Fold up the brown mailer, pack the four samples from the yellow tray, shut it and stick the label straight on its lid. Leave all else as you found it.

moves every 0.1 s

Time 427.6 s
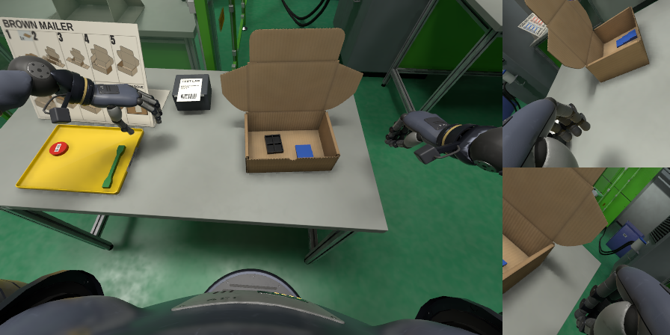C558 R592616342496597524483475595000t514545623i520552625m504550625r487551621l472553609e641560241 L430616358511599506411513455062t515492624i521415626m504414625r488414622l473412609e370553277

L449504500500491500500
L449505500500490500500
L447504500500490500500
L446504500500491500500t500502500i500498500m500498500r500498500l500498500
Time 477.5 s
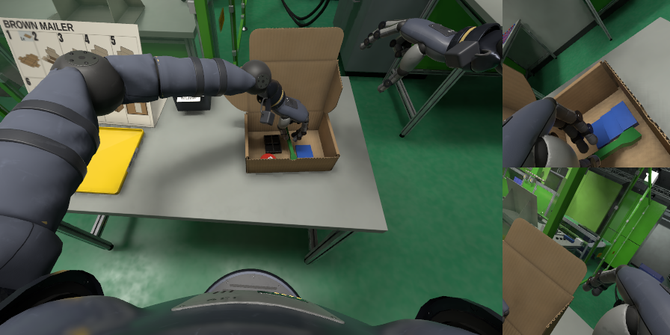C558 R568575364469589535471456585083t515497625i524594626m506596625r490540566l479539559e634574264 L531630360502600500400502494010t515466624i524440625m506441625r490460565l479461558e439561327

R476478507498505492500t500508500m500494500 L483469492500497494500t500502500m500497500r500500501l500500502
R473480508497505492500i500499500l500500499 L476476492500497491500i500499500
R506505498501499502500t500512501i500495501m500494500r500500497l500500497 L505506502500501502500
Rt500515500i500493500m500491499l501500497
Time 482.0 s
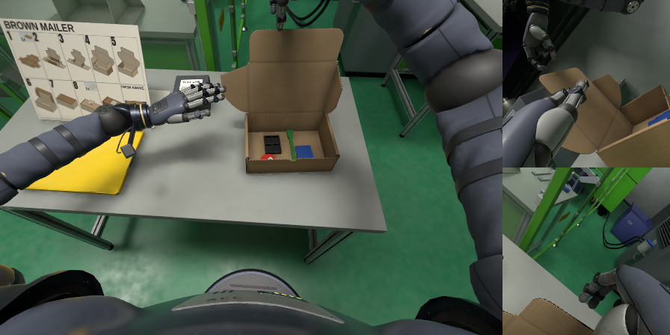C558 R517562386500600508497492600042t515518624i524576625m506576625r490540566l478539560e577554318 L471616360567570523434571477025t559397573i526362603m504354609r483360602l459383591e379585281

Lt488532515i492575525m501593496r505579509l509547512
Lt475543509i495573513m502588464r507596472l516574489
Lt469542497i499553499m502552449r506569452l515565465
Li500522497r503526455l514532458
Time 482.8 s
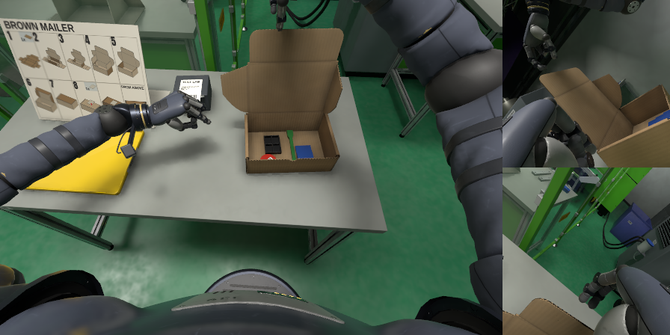C558 R517562386500600508497492600042t515518624i524576625m506576625r490540566l478539560e577554318 L471616360567570524434571476000t522455582i517450625m506457575r490460567l478461562e379585281

R501503501 L497499506496496495500l500500498
R502505501499500500500 L496499509494494492500
R502506502498500500500 L495499512492492490500
R502505502t500506500i500497500m500498500r500500499l501500499 L496500513491491490500
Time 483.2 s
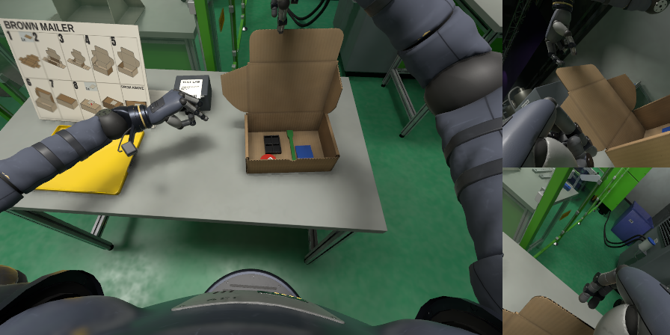C558 R518564386500600507497493600042t515518624i524576625m506576625r490540566l478539560e578555318 L469615364573564524445575464000t521456580i517453624m506457575r490460566l478461560e380588280

R501505502499500500500t499500500i501500500m501500500r501500500l501500500 L497499514492491489500
R501506502499500500500t500507499i500497500m500497500r500500499l500500499 L498499514492491489500
R501506501498500500500t500501500i500497500m500496500r500500501l500500501 L499500513492491490500
R502506501t500504500i499498500m500498500r499500500l500500499 L499500514492491489500
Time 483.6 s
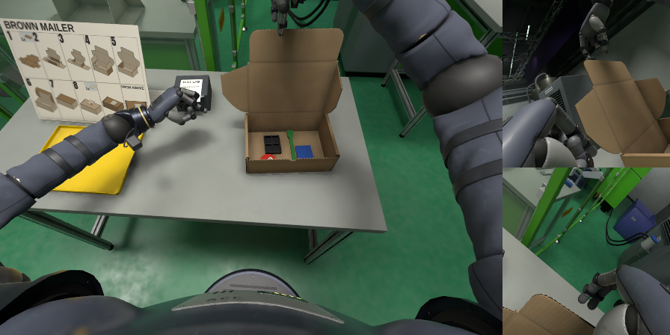C558 R518567387500600504497496600035t515523624i524573625m506573625r490540566l479539559e577556318 L469614370579555526463577448000t521456580i517453624m506457575r490460566l478461560e383593279

R502506501499500500500t500499500i500499500l500500501 L499500515491491489500
R501507500499500500500t500499500i500499500m500499500 L500500514491492489500
R501507500 L501501515491492489500
R501506500499500500500 L503501517491493489500
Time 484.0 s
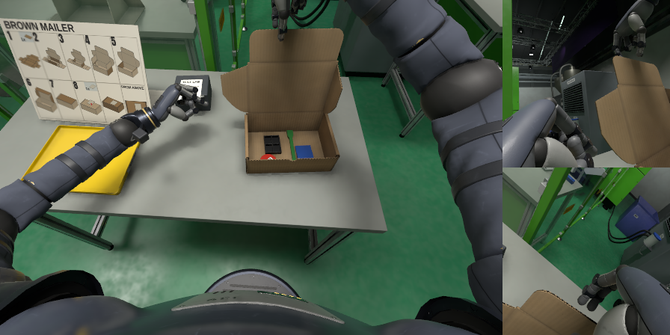C558 R519570387500600503497497600034t515523624i524571625m506572625r490540566l478539560e578558318 L469614377584545530484573434000t521456580i517453624m506457575r490460566l478461560e387599279

R501506500m500501500l501500500 L505501518491494489500
R501507500t500505500i500498500m500498500l501500499 L506501518490495489500
R501507501499500500500t500499500i501500500m500501500 L508501518490495489500
R501506500t500506499i500497499m500497499r500500499l500500499 L511501515490494489500
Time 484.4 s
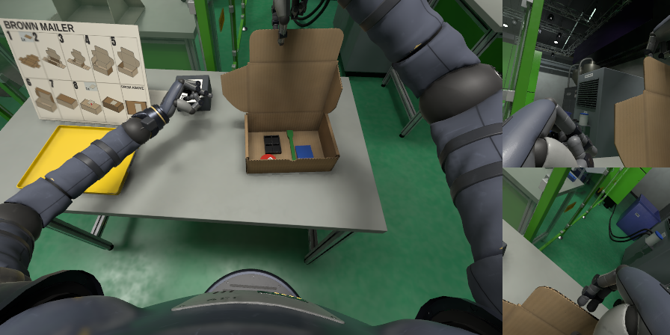C558 R519572388500600502497498600030t515525624i524570625m506571625r490540566l479539559e578559318 L471614385589535530501564423000t521456580i517453624m506457575r490460566l478461560e393603283

R500506500499500500500t499500500i500499500m500500501r501500500l500500501 L515502511490494489500
R501507500t500507499i499497500m500497500r500500499l500500499 L522502505490495489500
R501506499t501512497i499495499m500495498r500500497l501500497 L527502500491496490500
R501504499499500500500t500498500i500501500m500499500r500500501l501500500 L526502498493497493500
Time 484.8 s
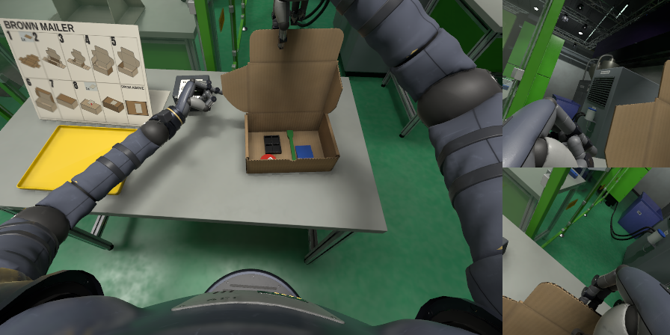C558 R519575387500600501497499600022t515530623i523567625m506568625r490540565l479539558e578561317 L481615387591525532517550415000t521456580i517453624m506457575r490460566l478461560e402610283

R501503499i500502500l500500501 L520502499495498496500
Rr500500502 L511501499
Rt500496501
hold
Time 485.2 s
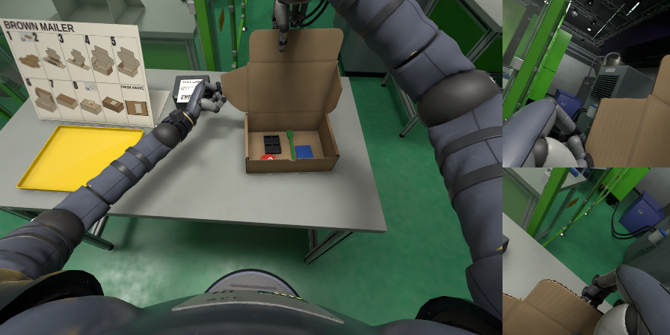C558 R519576387500600500497500600029t515525624i523569625m506569625r490540566l478539559e579561317 L486616387592523533520546413000t521456580i517453624m506457575r490460566l478461560e406613283

hold
L500500500
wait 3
Rt500505500i500497500m500495500
R501500500
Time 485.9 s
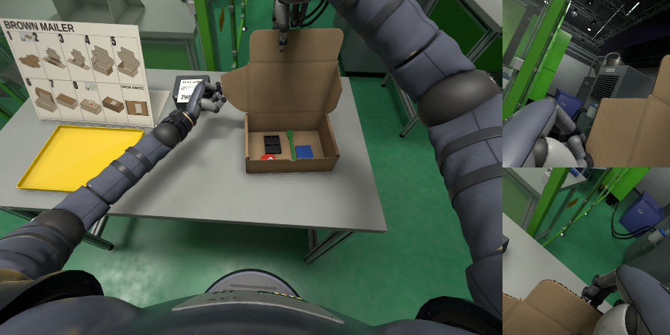C558 R519576387500600500497500600026t515526624i523568625m506567625r490540566l478539559e579561317 L486616387592523533520546413000t521456580i517453624m506457575r490460566l478461560e406613283

Rt500505500i500497500m500495500
Rt500504500i500497500m500495500
Rt500504500i500497500m500495500
Ri500497500m500495500
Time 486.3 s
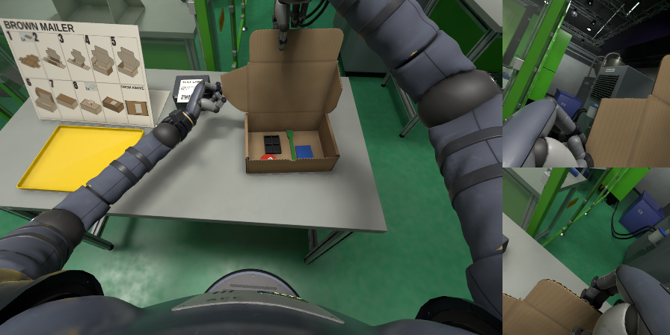C558 R520576387500600500497500600015t515532624i523564625m506560625r490540566l478539559e579561317 L486616387592523533520546413000t521456580i517453624m506457575r490460566l478461560e406613283

Rt500504500i500497500m500495500
Rt500504500i500497500m500495500
Rt500504500i500496500m500495500
Rt500504500m500494499
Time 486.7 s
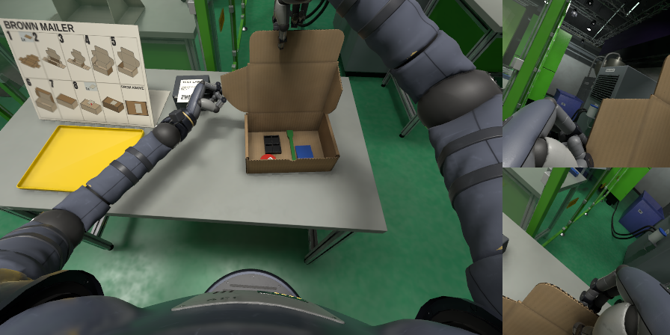C558 R520576387500600500497500600006t515536624i523560625m506555626r490540566l478539559e579561317 L486616387592523533520546413000t521456580i517453624m506457575r490460566l478461560e406613283

Rt500504500i500496500
R500499500t500504500i500496500m500496500
Rt500499500m499500500
Ri500496501
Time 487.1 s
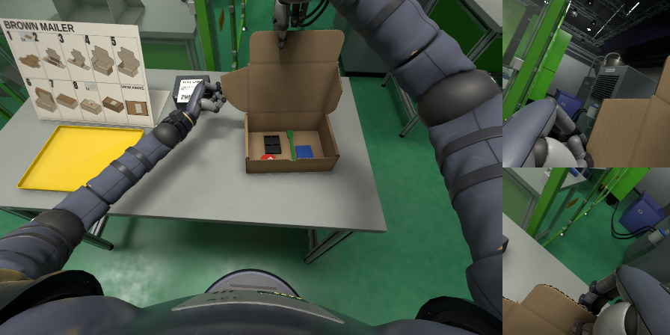C558 R520576387500600500497500600003t515537625i523556625m506553626r490540566l478539559e579561317 L486616387592523533520546413000t521456580i517453624m506457575r490460566l478461560e406613283

Ri500496500m500500499
Ri500495500
Rt501511497i499496498m500495498
Rt502524491i498491496m499489495r500500497l501500498 L500499498
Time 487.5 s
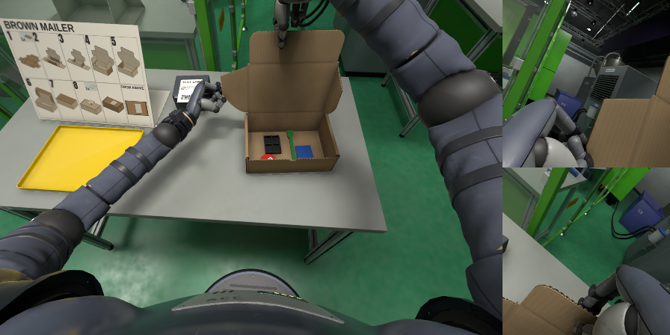C558 R520576387500600500497500600000t515538624i523552625m506552625r490540566l478539559e579561317 L486616387592523533520546413000t521456580i517453624m506457575r490460566l478461560e406613283

Rt504534483i497486492m498484491 L500499492499498500500
Rt504533483i497485492m499484490r500500497l501500497 L499499486498497501500
Rm498483490r500500497l501500497 L499498483499497502500
Rr500500497 L500498484499496502500
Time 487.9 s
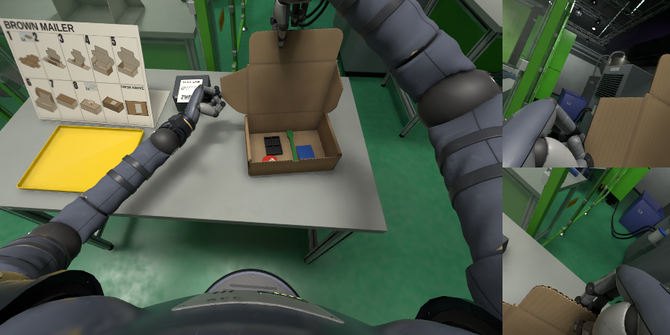C558 R520576387500600500497500600000t516539624i528550624m506552625r490540562l479539556e579561317 L485615382590525536523545413000t521456580i517453624m506457575r490460566l478461560e405616278

Ri492487494r500500497l500500498 L502498485499496501500
Rr500500497l500500498 L504498485499496501500
L507498485499496501500
Rt505532484i495486493m497482489r500501498l500501498 L509499486499496501500
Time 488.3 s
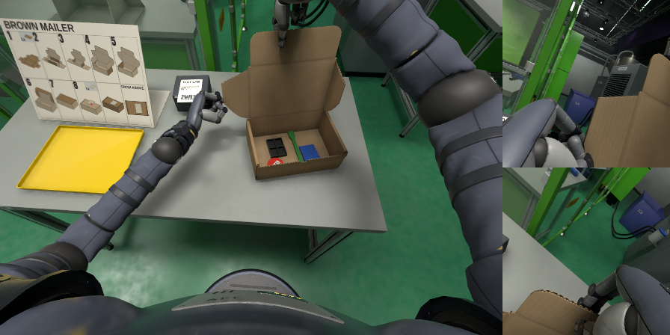C558 R520576387500600500497500600000t514540624i523550624m507553626r490539559l479539554e579561317 L487614375587528541527543414000t521456580i517452624m506457575r490460566l478461560e408621270

L511498487499496501500
L512498488499496501500i500499500
Ri498487493m497481488r500501498l500501499 L513498489498496502500e517513489
Re502497500 L514499491498495502500
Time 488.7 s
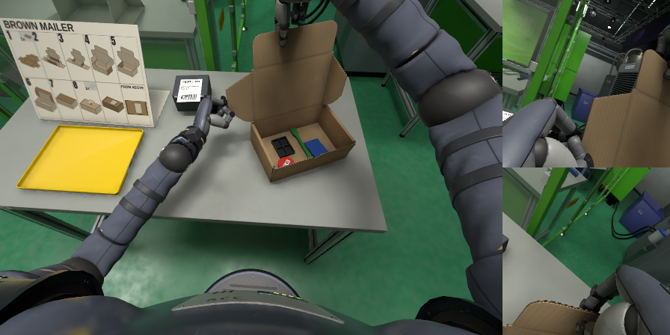C558 R520576387500600500496500600000t512540624i519550624m507554626r490541557l478541552e579561317 L492614370583531546532542415000t521457580i517453624m506457575r490460566l478461560e415626264

L515498494498495501500i500498501
Rt510532483i502488494m497479487r499502499l500501499 L517497496498496501500t500499500i499497501e522507497
L518497497498497501500
L517496499499497501500i500499500
